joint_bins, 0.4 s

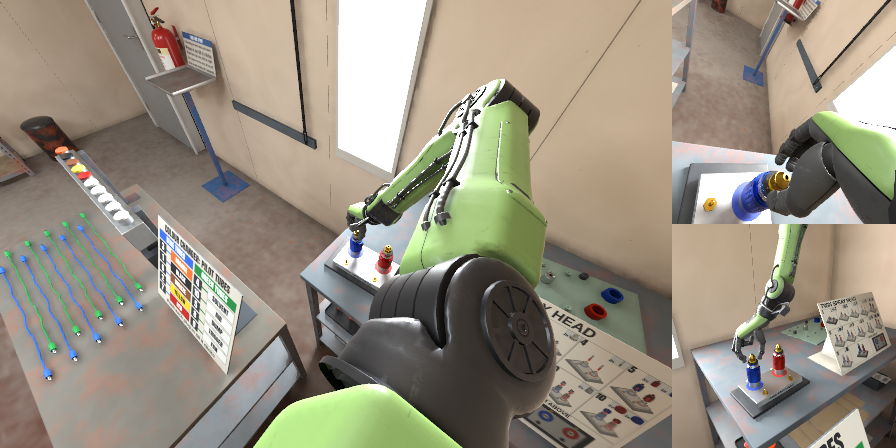R joints -62 101 102 -29 126, 364 -510 987, -3 1 -100, 87 -49 -3, 32, tips 15 23 125, 24 70 126, 6 71 125, -10 40 66. Torso joints 890. Base. Head -52 50. Camera 99 -60 1641, 39 -51 -77, -79 -61 0

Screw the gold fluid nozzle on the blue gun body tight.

149 101 116 166 61 86 128 128 128 128 128 128 128 128 128 128 128 128 128 128 128 128 128 128
